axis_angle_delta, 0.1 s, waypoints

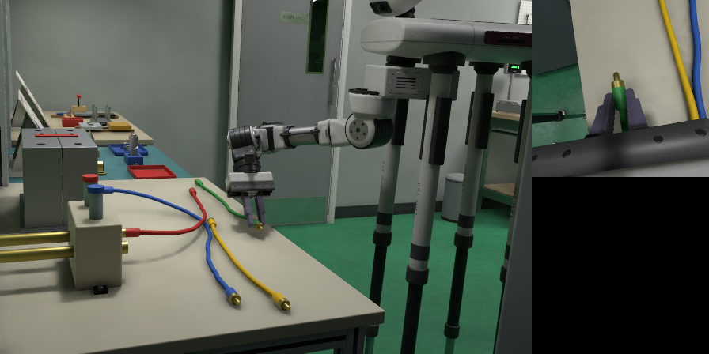R 566 238 885, -15 60 -79, 97 25 0, 17. Base. Camera 699 1576 1281, -11 -97 -21, -99 10 6

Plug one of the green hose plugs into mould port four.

position: 4.8 -1.5 9.3; rotation: 0.00 0.00 -1.00 20.0; gripper: 0.0
base: 0.0 0.0 0.0
